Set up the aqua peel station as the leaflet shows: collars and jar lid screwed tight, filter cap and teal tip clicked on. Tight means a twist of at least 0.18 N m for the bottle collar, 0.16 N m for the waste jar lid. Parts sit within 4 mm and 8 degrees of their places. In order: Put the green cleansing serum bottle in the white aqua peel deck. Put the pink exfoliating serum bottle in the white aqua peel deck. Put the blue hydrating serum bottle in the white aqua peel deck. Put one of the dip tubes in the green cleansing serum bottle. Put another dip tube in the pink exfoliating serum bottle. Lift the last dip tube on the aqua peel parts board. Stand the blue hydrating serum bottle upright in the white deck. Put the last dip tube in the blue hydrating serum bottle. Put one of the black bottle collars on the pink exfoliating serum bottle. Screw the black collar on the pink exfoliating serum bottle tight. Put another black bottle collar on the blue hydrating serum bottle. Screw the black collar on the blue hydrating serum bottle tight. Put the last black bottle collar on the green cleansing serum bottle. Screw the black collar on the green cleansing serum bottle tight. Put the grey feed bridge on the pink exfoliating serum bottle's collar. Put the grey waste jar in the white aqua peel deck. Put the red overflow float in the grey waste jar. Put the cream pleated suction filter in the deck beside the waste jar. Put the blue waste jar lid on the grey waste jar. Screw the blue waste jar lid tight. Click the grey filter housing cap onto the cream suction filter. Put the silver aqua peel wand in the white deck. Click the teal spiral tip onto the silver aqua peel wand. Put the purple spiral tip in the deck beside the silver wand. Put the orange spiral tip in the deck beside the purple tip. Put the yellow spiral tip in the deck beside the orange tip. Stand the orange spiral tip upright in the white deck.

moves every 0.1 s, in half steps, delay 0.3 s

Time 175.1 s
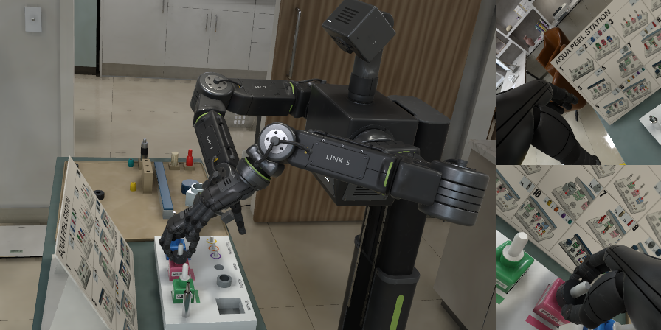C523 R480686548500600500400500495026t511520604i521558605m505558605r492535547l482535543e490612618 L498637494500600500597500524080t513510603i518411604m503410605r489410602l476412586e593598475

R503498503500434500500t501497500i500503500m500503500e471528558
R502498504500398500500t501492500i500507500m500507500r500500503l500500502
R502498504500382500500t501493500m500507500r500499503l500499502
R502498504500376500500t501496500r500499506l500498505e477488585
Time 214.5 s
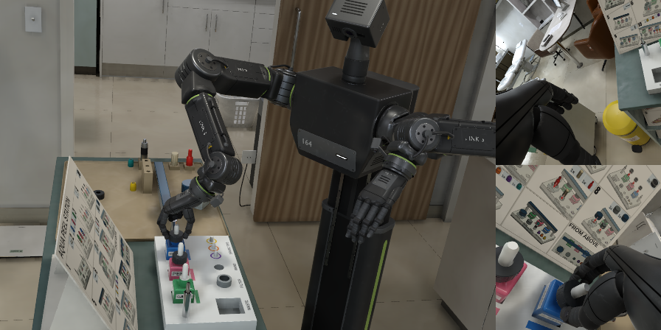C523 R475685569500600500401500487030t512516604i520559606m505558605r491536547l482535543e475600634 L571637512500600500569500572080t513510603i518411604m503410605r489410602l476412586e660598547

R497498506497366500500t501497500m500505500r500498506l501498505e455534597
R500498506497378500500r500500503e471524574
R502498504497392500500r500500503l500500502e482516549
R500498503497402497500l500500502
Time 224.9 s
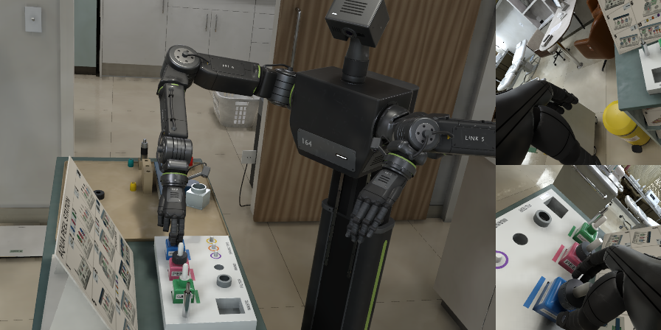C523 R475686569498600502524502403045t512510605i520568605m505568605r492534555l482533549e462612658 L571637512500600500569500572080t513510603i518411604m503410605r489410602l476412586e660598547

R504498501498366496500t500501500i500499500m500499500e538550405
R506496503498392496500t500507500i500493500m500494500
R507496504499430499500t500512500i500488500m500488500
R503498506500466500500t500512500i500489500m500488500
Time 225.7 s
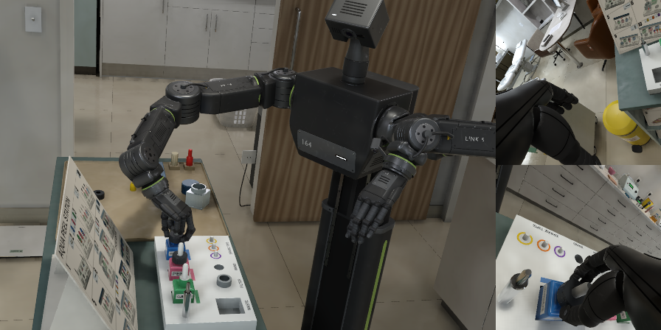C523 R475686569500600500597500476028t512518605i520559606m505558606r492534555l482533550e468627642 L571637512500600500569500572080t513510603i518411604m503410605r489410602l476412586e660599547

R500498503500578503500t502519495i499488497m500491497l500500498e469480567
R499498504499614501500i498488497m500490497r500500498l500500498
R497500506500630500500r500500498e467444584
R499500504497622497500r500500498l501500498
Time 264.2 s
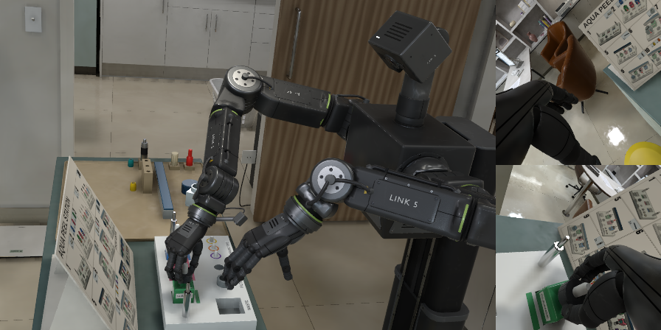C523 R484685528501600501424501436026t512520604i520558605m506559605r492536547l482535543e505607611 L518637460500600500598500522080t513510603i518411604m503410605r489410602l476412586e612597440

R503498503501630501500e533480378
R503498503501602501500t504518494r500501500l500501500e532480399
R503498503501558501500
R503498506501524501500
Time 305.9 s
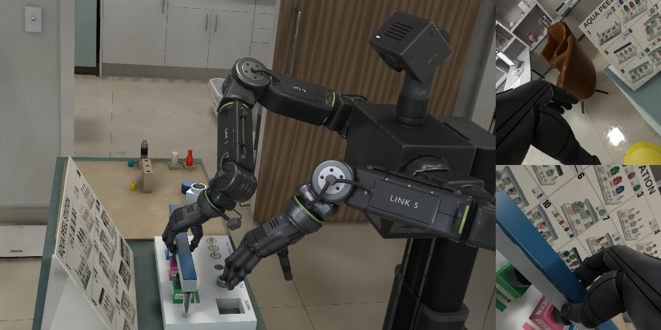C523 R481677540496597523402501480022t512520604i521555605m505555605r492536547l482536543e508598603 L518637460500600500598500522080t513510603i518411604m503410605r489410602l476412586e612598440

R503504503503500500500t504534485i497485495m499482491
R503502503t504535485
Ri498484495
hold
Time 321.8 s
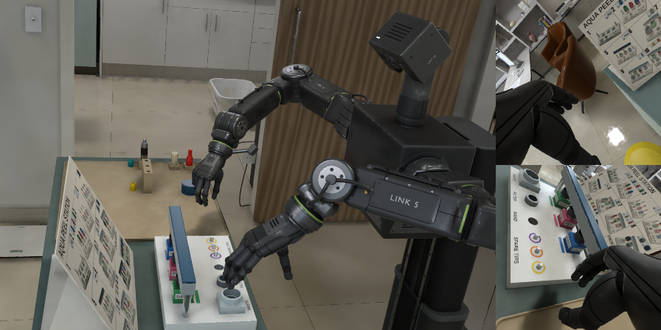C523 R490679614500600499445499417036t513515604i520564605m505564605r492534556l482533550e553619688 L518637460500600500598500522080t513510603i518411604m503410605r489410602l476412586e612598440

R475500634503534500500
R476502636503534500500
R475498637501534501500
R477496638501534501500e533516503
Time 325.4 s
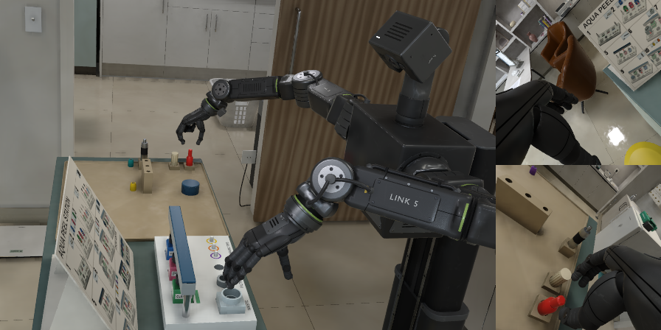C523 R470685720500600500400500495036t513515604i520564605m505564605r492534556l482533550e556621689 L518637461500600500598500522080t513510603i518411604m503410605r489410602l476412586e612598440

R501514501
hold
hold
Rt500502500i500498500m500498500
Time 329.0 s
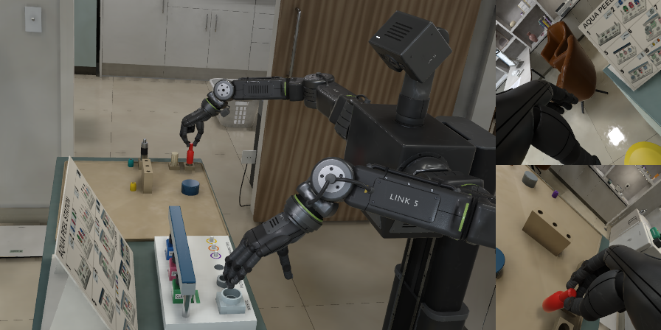C523 R472679699500600500402500480005t513529604i520548606m505545605r492535550l482534545e566623692 L518637461500600500598500522080t513510603i518411604m503410605r489410602l476412586e612597440

R521486370497474500500
R522484372499472499500
R522486372497472497500
R522488366496472499500
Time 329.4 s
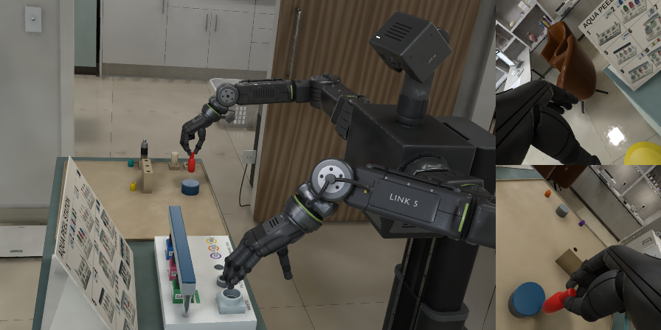C523 R475677676499600501406499465005t513529604i520548606m505544604r492536549l482534544e570623692 L518637461500600500598500522080t513510603i518411604m503410605r489410602l476412586e612597440

R522492363496474499500
R522490363497474500500
R524488364499472499500
R526486364499472499500
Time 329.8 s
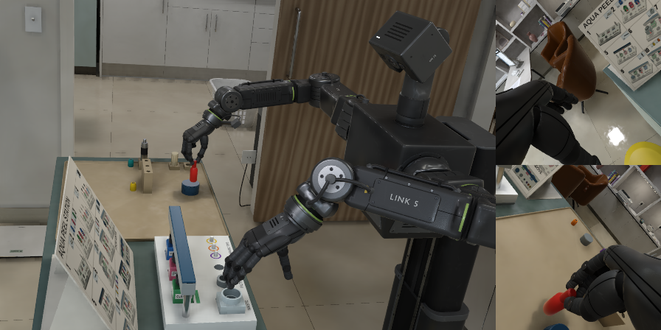C523 R478674654500600500413499450005t513529604i520548606m505544604r492536549l482534544e567622692 L518637460500600500598500522080t513510603i518411604m503410605r489410602l476412586e612597440

R526486364499472499500
R529486364497474500500
R531486366497474500500m500499500e429486473
R532486367497474500500e424480468 Le500496500
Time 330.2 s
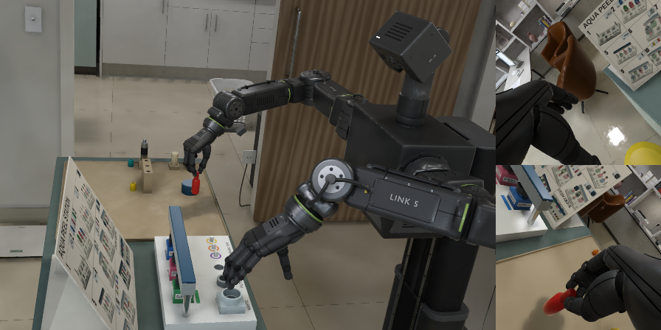C523 R482672630500600500423500437005t513529604i520548606m505544604r492536549l482534544e558620690 L518637460500600500598500522080t513510603i518411604m503410605r489410602l476412586e612597440

R532490370499472499500e417478460
R532490373499472499500e414478452
R533490375499474499500
R535492372497474500500
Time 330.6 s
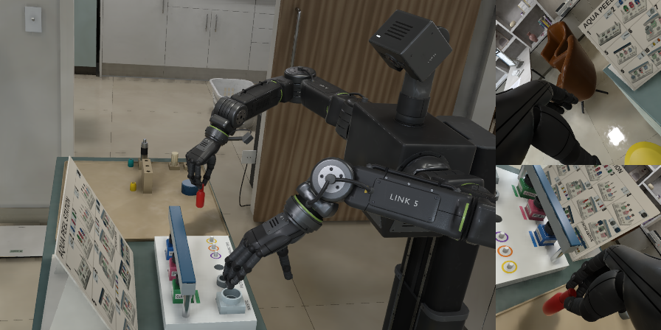C523 R487670606500600499434499425005t513529604i520548606m505544605r492536549l482534544e545617685 L518637460500600500598500522080t513510603i518411604m503410605r489410602l476412586e612597440

R538494369497474500500
R541494369497474500500e413482415
R539490371497474500500
R538488372499474501500
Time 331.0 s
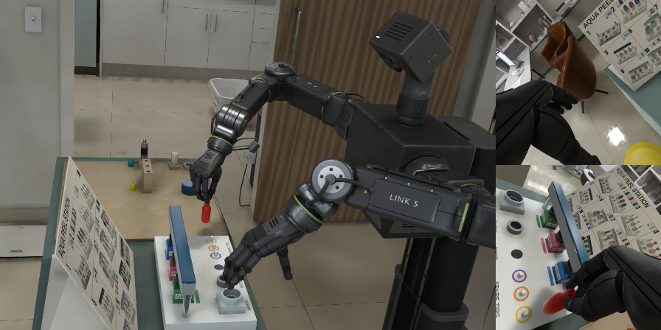C523 R492669584501600499447499415005t513529604i520548606m505544605r492536549l482534544e530614674 L518637460500600500598500522080t513510603i518411604m503410605r489410602l476412586e612597440

R539488371497474500500i498492497m501500500
R541490372499474499500e437486385
R541494375499474499500
R543498376497474500500
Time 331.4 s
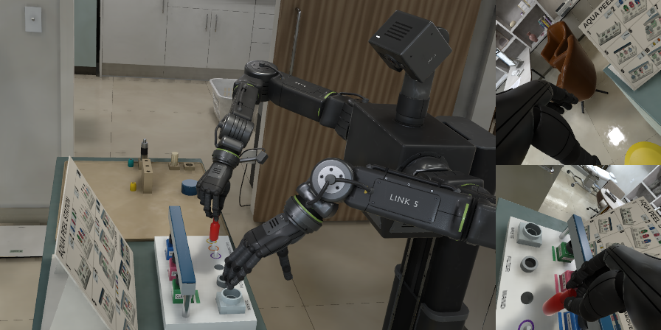C523 R499667561501600499461499408005t513528604i520548606m505544605r492536549l482534544e515611657 L518637460500600500598500522080t513510603i518411604m503410605r489410602l476412586e612597440

R543500379497474500500
R540508388497476500500
R535516402497480500500e481512396
R524524432497486500500
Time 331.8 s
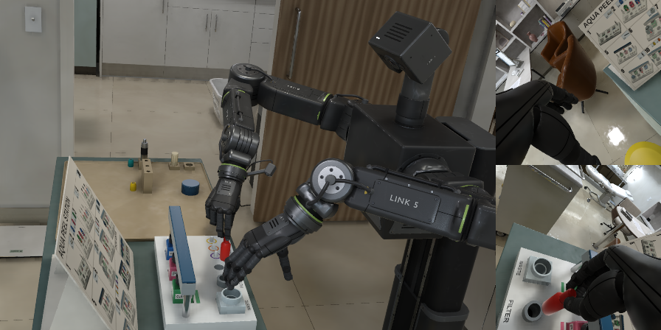C523 R506667539502600499476500403005t513528604i520548606m506544605r492536549l482534544e507610636 L518637460500600500598500522080t513510603i518411604m503410605r489410602l476412586e612598440

R514528464
R505520488499496501500
R501510499t502507498i499494497m499500500
Rt502505499i499495498
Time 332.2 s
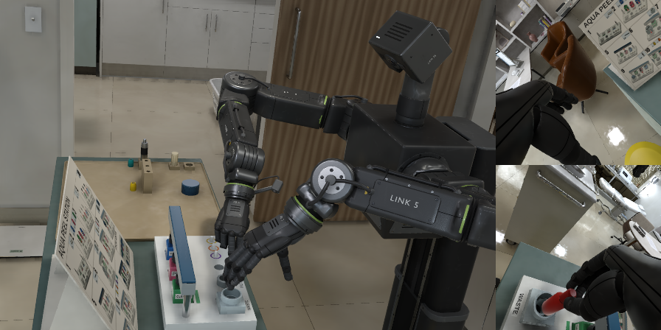C523 R511671525502600499485499401005t513528604i520548606m506544605r492536549l482534544e504612622 L518637460500600500598500522080t513510603i518411604m503410605r489410602l476412586e612597440

Rr500500501
Ri499494498l500500501
hold
R502498504
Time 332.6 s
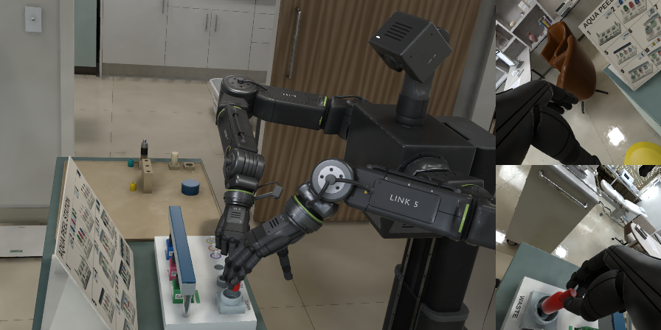C523 R511672524502600499486499401005t513528604i520548606m505544605r492536549l482534544e504613621 L518637460500600500598500522080t513510603i518411604m503410605r489410602l476412586e612597440

R500500506t502506498
R497504506497500500500
R496508504
R494510503497500500500i498493498
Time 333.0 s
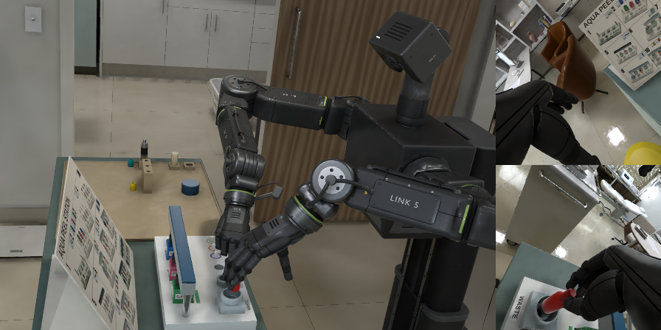C523 R511672524502600499486499401005t513528604i520548606m505544605r492536550l482534545e504613621 L518637460500600500598500522080t513510603i518411604m503410605r489410602l476412586e612597440

R496510502t501507498
R500508500
R500508500r500500499l501500499
R501510501
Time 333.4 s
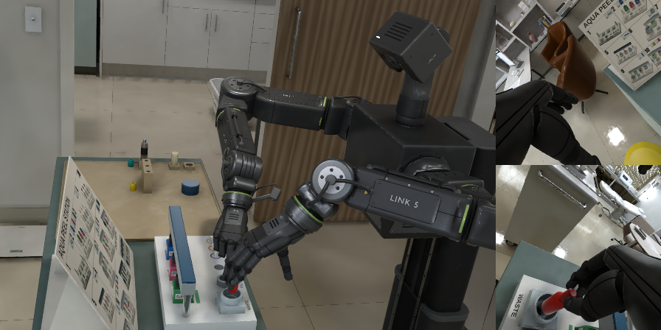C523 R509674524502600497486498401005t513528604i520548606m505544605r492536550l482534545e504615622 L518637460500600500598500522080t513510603i518411604m503410605r489410602l476412586e612597440

R501514501
R503520503t502507498
R500530503
R502540504
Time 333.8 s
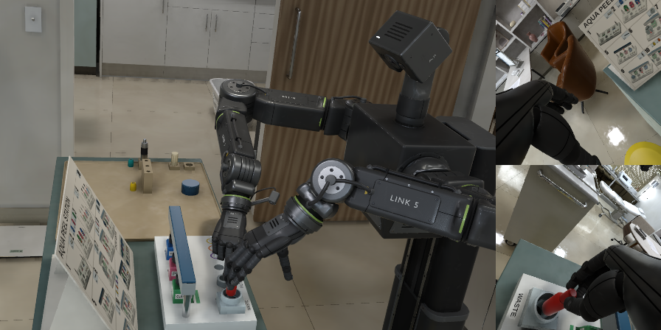C523 R509676524502600497486498401005t513528604i520548606m505544605r492536549l482534544e504616621 L518637460500600500598500522080t513510603i518411604m503410605r489410602l476412586e612597440

R502546504
R500548506
R499544504
R500542506t499507499i499494498m500496499
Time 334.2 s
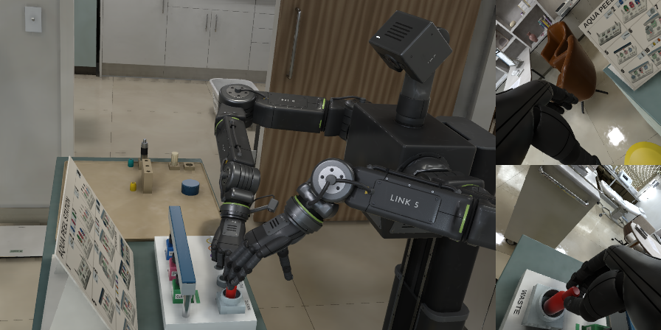C523 R509682524502600497486497401005t514529604i520548606m505545605r492536549l482534544e504620621 L518637460500600500598500522080t513510603i518411604m503410605r489410602l476412586e612597440

R498538509
R495534509
hold
hold
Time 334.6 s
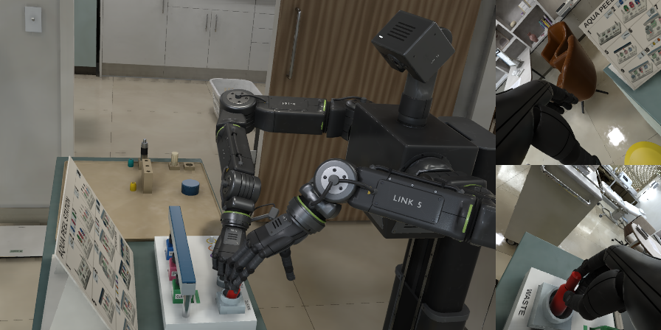C523 R511686523502600497487497401002t519536602i523558608m505544605r492536549l482534544e504623620 L519637460500600500598500522080t513510603i518411604m503410605r489410602l476412586e612597440

hold
R496514507
R500496506t503504498i497489497m500501500e500492497
R502486507t504507497m500500499e499482501
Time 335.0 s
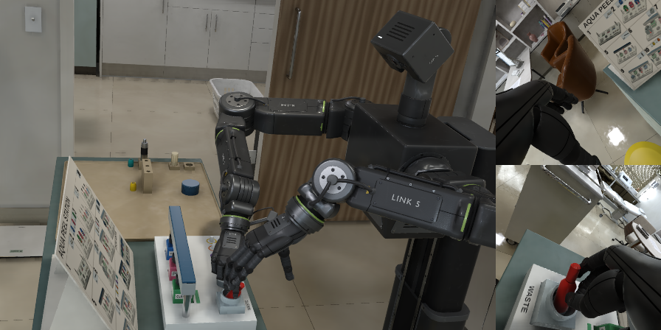C523 R509689524502600497486497401005t512531604i522555607m505542604r492536549l482534544e504625620 L518638460500600500598500522080t513510603i518411604m503410605r489410602l476412586e612597440

R504478504
R503476503t502505499m500500501
R501480501t499500501i500496499r500500501l500500501
R501488501r500499501
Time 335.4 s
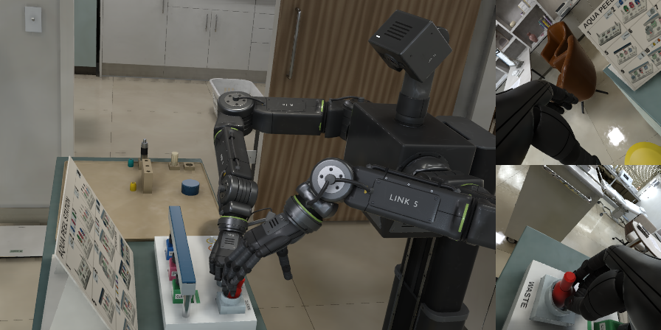C523 R509687524502600497486497401000t514534603i520547605m505542603r492536549l482534544e504623620 L518637460500600500598500522080t513510603i518411604m503410605r489410602l476412586e612597440

Ri500498500r500499501l500500501
Rt499499501i500500501m501499501r500499506l500499505
Rt499502501i500498501
hold
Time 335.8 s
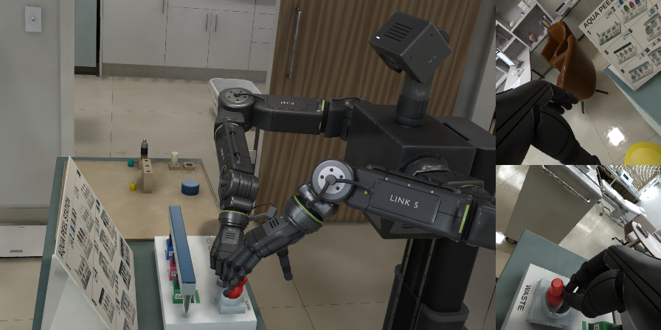C523 R509685524502600497486498401000t513533604i520544605m505543605r492535550l482534545e504621621 L518637460500600500598500522080t513510603i518411604m503410605r489410602l476412586e612597440

Rt500501499m500499499
Rt500506498i499496499m499497498r500500499
R500500506t500508497i499495498m499496498r500500497l500500498
hold
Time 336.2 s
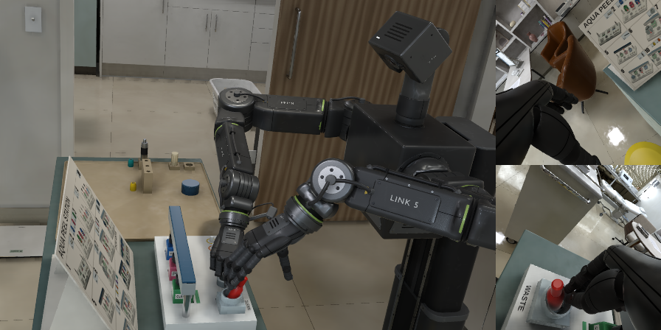C523 R509685524502600497486498401000t513534604i520542606m506542605r492534555l482533550e504621620 L518637460500600500598500522080t513510603i518411604m503410605r489410602l476412586e612597440

Rt501507498r500500498l501500498
Rr500500498l501500498
Rm500497498r500500498
Rr500500498l500500498
R503498503r500500498l500500498
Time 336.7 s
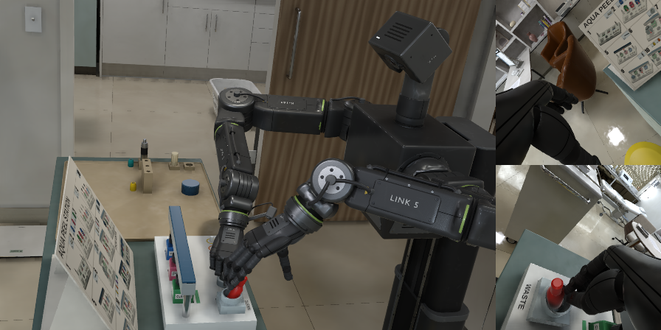C523 R509685525502600497486497401000t513536604i520541605m505541605r492534552l483533547e504621621 L518637460500600500598500522080t513510603i518411604m503410605r489410602l476412586e612597440

R503486508
R502474518r499501498l500501499
R494468548499500499500
R484470580l500501499
R474472606500500497500r500501499
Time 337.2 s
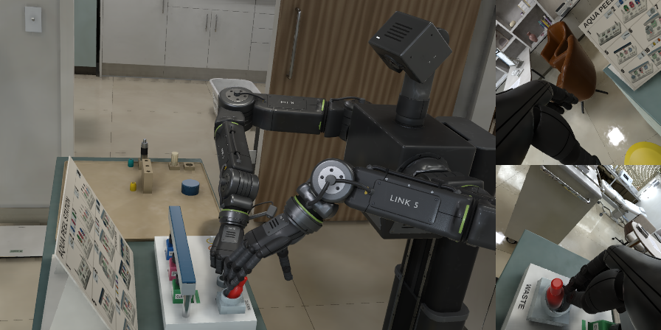C523 R509683525502600497486497401000t513536604i520541605m505541605r492534549l482533545e504620622 L518637460500600500598500522080t513510603i518411604m503410605r489410602l476412586e612597440

R469472620500500497500e531476615
R463474623500500494500e539478617
R462476622e546486613
R457478621e550496600
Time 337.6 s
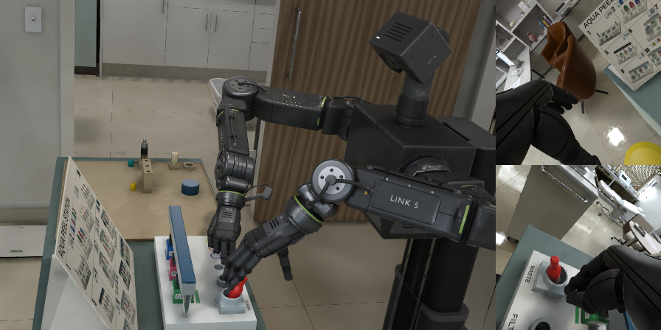C523 R505678541503600496486497401000t513536604i520541605m505541605r492535548l482534544e507617639 L518637460500600500598500522080t513510603i518411604m503410605r489410602l476412586e612598440

R455480621501500496500e554504595
R447484620e556508587
R443488619501500496500e553510573
R437496616e548514560
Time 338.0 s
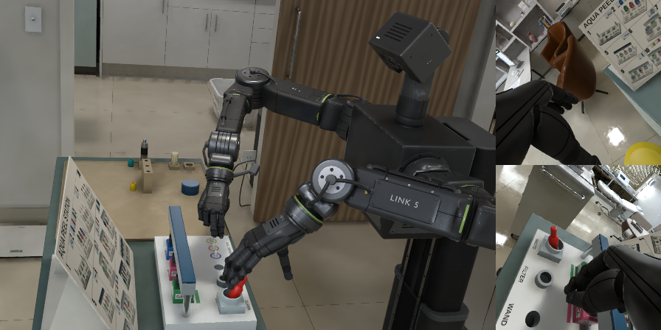C523 R498674562505600496486497401000t513536604i520541605m505541605r492536548l482534544e516615658 L518637460500600500598500522080t513510603i518411604m503410605r489410602l476412586e612598440

R433500615500500497500e539512544
R436506615500500497500
R437510613500500497500
R437524610501500496500
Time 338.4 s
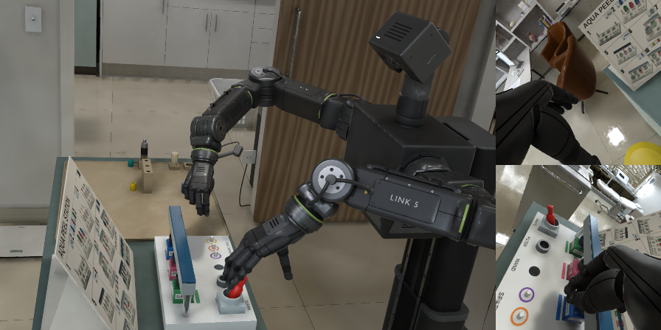C523 R487673583507600496486497401000t513536604i520541605m505541605r492536548l482534544e525617669 L518637460500600500598500522080t513510603i518411604m503410605r489410602l476412586e612597440

R434538608
R436560593500500497500
R441576579
R457588556501500499500e481532477
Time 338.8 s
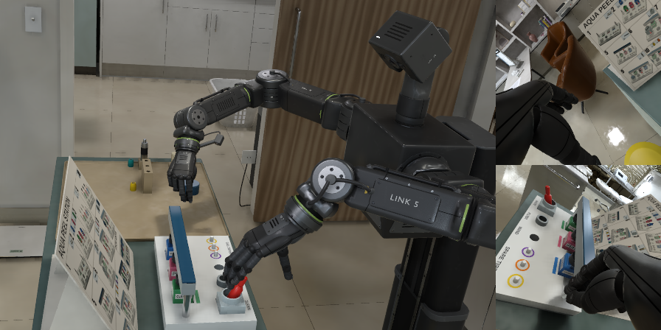C523 R476676602510599495486497401000t513536604i520541605m505541605r492536548l482534544e529621673 L518637460500600500598500522080t513510603i518411604m503410605r489410602l476412586e612597440

R473590532e476532473
R488580516
R497562506
R501536501
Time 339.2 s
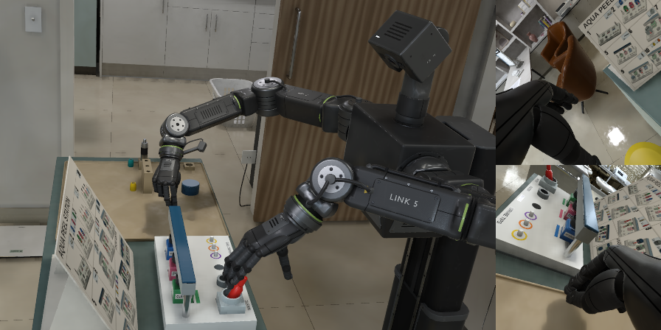C523 R467691613511599495486496401000t513536604i520541605m505541605r492536548l482534544e526626670 L517637460500600500598500522080t513510603i518411604m503410605r489410602l476412586e612597440

hold
hold
hold
hold
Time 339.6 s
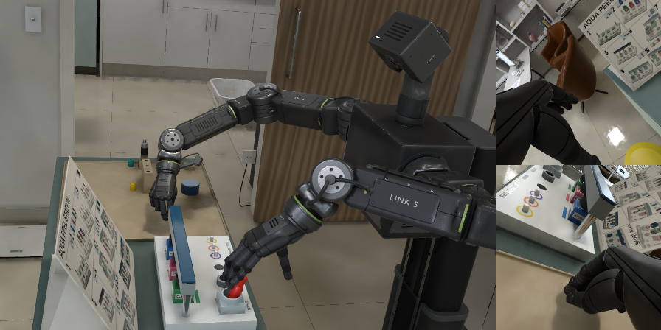C523 R466699614511599495486497401000t513536604i520541605m505541605r492536548l482534544e525630668 L518637460500600500598500522080t513510603i518411604m503410605r489410602l476412586e612597440

hold
hold
R501498499
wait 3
R503480500t500504498i499499499m500499499r500500501
R503456497499498501500t500494500i501507501m500509501r500498502l501499502
R504422493499498504500t500483501i502517501m501517501r500499505l500499504
R506398484499498507500t500480501i500518501m500517500r500499504
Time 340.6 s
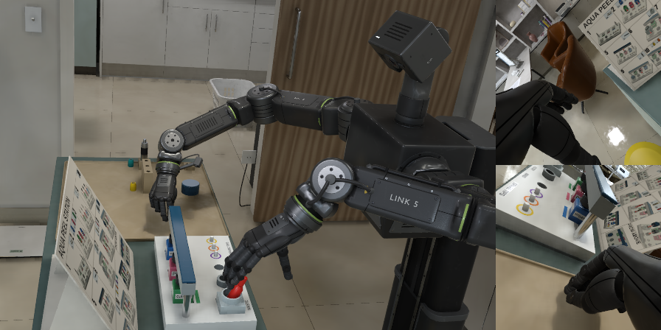C523 R466699613511599496486497401000t513536604i520541605m505541605r492536548l482534544e525629668 L518637460500600500598500522080t513510603i518411604m503410605r489410602l476412586e612597440

R514386467499498510500i500515499m500514499e514456518
R523386445499496513500i498508499m499508500r500500502l500500501e506454511
R530400422498496514500m500504500l500500501e500460503
R537418403496494516500r500500502l500500501e494470495
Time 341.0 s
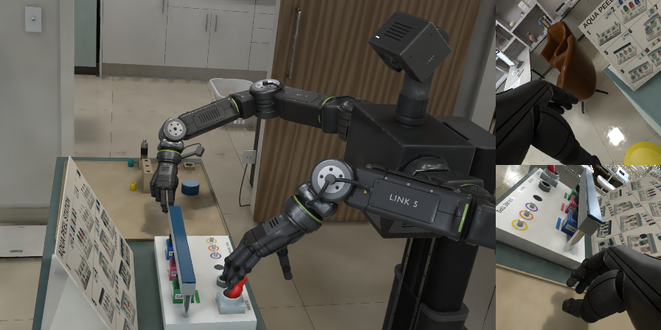C523 R467685612508600495487496401026t513519605i521558606m506558605r492534552l482533547e527624672 L518637460500600500598500522080t513510603i518411604m503410605r489410602l476412586e612597440

R546442390495494517500l500500501e487474485
R554462384495494517500e479478478
R563480384495496517500r500500501l501500501
R567488385495494517500
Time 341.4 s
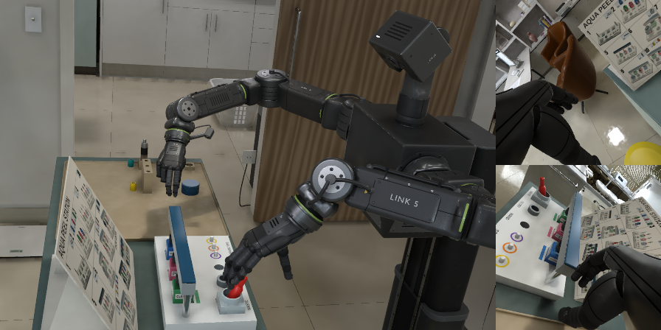C523 R471669597498600495490495401036t513515605i520564605m505564605r492534554l482533549e527617671 L518637460500600500598500522080t513510603i518411604m503410605r489410602l476412586e612597440

R570498388494494519500
R574502389494494519500
R579506390494494519500
R583510391494494519500
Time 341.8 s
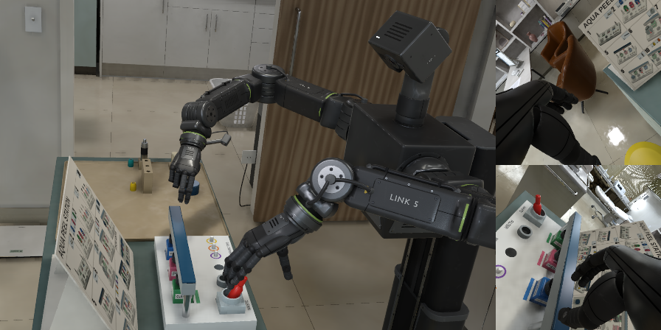C523 R481665577488599493493492401036t513515605i520564605m506564605r492534555l482533550e522614666 L518637460500600500598500522080t513510603i518411604m503410605r489410602l476412586e612597440

R586512394494494519500
R586516397494494519500
R585520401494494519500e455536410
R586522405492496517500e460544404 Le497500500
